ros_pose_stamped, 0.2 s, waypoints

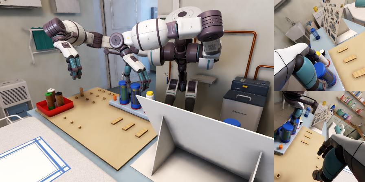R 790 -436 232, 0 0 -100, 47 88 1, 55, tips 21 21 153, 30 96 155, 6 95 155. L 684 -137 160, 1 -1 -100, -20 -98 0, 64, tips 22 -16 153, 30 -100 155, 6 -100 154. Base. Camera 1444 193 479, -85 -36 -38, -38 92 -2
right_pose: {position: {x: 0.7900, y: -0.4357, z: 0.2321}, orientation: {x: 0.244, y: 0.970, z: 0.003, w: 0.001}}
right_gripper: {position: 0.0546}
right_thumb: {thumb_x: 0.0212, thumb_y: 0.0206, thumb_z: 0.1531}
right_index: {index_x: 0.0303, index_y: 0.0958, index_z: 0.1547}
right_middle: {middle_x: 0.0060, middle_y: 0.0954, middle_z: 0.1546}
left_pose: {position: {x: 0.6844, y: -0.1368, z: 0.1604}, orientation: {x: 0.995, y: -0.103, z: 0.004, w: 0.002}}
left_gripper: {position: 0.0636}
left_thumb: {thumb_x: 0.0216, thumb_y: -0.0158, thumb_z: 0.1535}
left_index: {index_x: 0.0301, index_y: -0.0999, index_z: 0.1550}
left_middle: {middle_x: 0.0058, middle_y: -0.0997, middle_z: 0.1544}
base: {forward: 0.0000, left: 0.0000, turn_left: 0.000}

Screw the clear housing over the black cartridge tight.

right_pose: {position: {x: 0.7908, y: -0.4350, z: 0.2313}, orientation: {x: 0.244, y: 0.970, z: 0.002, w: 0.000}}
right_gripper: {position: 0.0547}
right_thumb: {thumb_x: 0.0213, thumb_y: 0.0197, thumb_z: 0.1531}
right_middle: {middle_x: 0.0060, middle_y: 0.0949, middle_z: 0.1546}
left_pose: {position: {x: 0.6853, y: -0.1364, z: 0.1589}, orientation: {x: 1.000, y: 0.009, z: 0.001, w: -0.001}}
left_gripper: {position: 0.0640}
left_thumb: {thumb_x: 0.0215, thumb_y: -0.0160, thumb_z: 0.1535}
left_index: {index_x: 0.0301, index_y: -0.1001, index_z: 0.1550}
left_middle: {middle_x: 0.0058, middle_y: -0.0994, middle_z: 0.1543}
base: {forward: 0.0000, left: 0.0001, turn_left: 0.000}
